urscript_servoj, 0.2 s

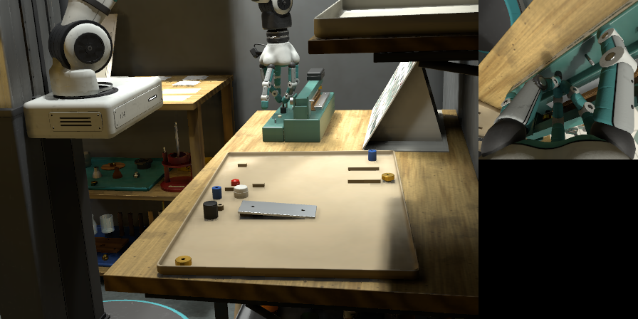R joints -45 28 104 -2 47 47, 441 374 81, 3 -1 -100, 100 -1 3, 1, tips 0 -6 146, 89 -29 145, 5 7 146, -6 8 146, -90 -29 145. Torso joints 563. Base. Camera 762 -1355 438, -24 93 -29, 97 23 -6
servoj([-0.7859, 0.4865, 1.8126, -0.0330, 0.8228, 0.8157])
rq_move(254)
set_thumb([0.000, -0.006, 0.146])
set_index([0.089, -0.029, 0.145])
set_middle([0.005, 0.007, 0.146])
set_ring([-0.006, 0.008, 0.146])
set_little([-0.090, -0.029, 0.145])
set_torso([0.563])
set_base([0.000, 0.000, 0.0000])

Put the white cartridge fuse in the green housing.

servoj([-0.7848, 0.5029, 1.8142, -0.0335, 0.8047, 0.8154])
rq_move(251)
set_thumb([-0.001, 0.010, 0.135])
set_index([0.090, -0.029, 0.145])
set_middle([-0.006, -0.005, 0.135])
set_ring([0.008, -0.006, 0.133])
